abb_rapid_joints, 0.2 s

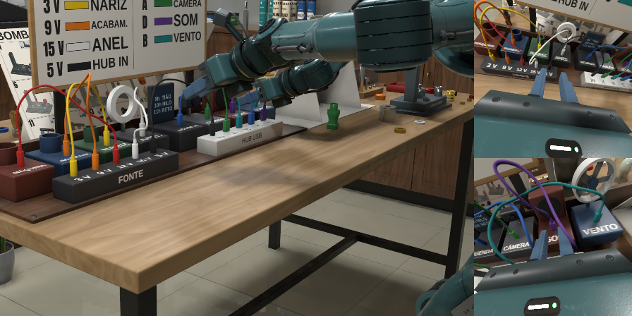R joints 89 7 -117 81 -160 64 110, 646 -1 95, 91 0 -42, 0 -100 -1, 21. L joints 95 91 -104 126 -144 37 59, 496 374 182, 86 -5 -50, -6 -100 -1, 26. Torso joints 355. Base. Camera -236 1257 385, 56 -78 -27, -81 -59 3
T_ROB_R: MoveAbsJ [89.3,7.5,-117.4,81.2,-160.2,64.4,110.2], vmax, fine, tool0;
T_ROB_R: g_MoveTo 20.6;
T_ROB_L: MoveAbsJ [95.2,91.5,-104.4,126.3,-144.2,37.5,58.9], vmax, fine, tool0;
T_ROB_L: g_MoveTo 26.1;
Set_torso [355.5];
Set_base [0.0,0.0,0.0];

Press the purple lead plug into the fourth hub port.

T_ROB_R: MoveAbsJ [90.3,9.0,-116.8,87.5,-160.4,69.1,111.1], vmax, fine, tool0;
Set_base [0.1,-0.1,0.0];
